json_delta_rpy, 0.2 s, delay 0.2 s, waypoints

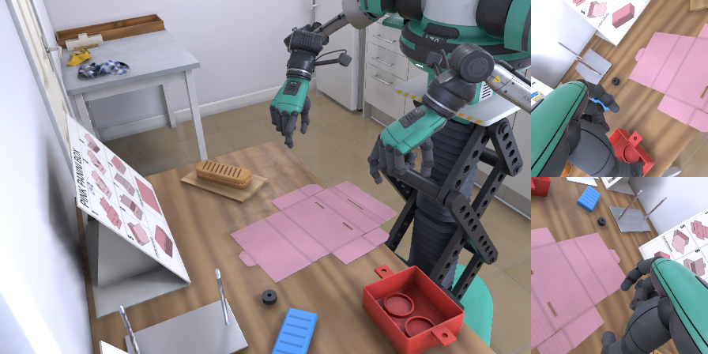R 417 -109 178, 0 1 -100, 87 49 1, 39, tips 16 10 116, 15 84 118, 6 44 74, -10 40 66, -21 39 60. L 412 204 230, -7 5 -100, -87 49 9, 48, tips 15 -3 124, 16 -88 123, 6 -44 74, -10 -40 66, -21 -39 60. Base. Camera 959 660 690, -42 -72 -55, -83 54 -8

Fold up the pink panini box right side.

{"right": {"position": {"x": -2.6, "y": -22.2, "z": -60.0}, "rotation": {"roll": 0.5, "pitch": -0.7, "yaw": 18.2}, "grip": 0.24, "thumb": {"thumb_x": 1.2, "thumb_y": 10.0, "thumb_z": -8.3}, "index": {"index_x": 0.3, "index_y": -6.1, "index_z": -9.0}, "middle": {"middle_x": 0.0, "middle_y": 0.0, "middle_z": -0.1}, "ring": {"ring_x": -0.5, "ring_y": -0.3, "ring_z": 0.0}, "little": {"little_x": 0.3, "little_y": 0.0, "little_z": -0.2}}, "left": {"position": {"x": -2.2, "y": -58.3, "z": -70.0}, "rotation": {"roll": 0.5, "pitch": 2.5, "yaw": -18.3}, "grip": 0.35, "thumb": {"thumb_x": 0.1, "thumb_y": -10.9, "thumb_z": -14.9}, "index": {"index_x": 0.1, "index_y": 8.1, "index_z": -13.2}, "middle": {"middle_x": 0.0, "middle_y": 0.7, "middle_z": 0.1}, "ring": {"ring_x": 0.0, "ring_y": 0.0, "ring_z": -0.1}, "little": {"little_x": 0.6, "little_y": 0.1, "little_z": -0.1}}}
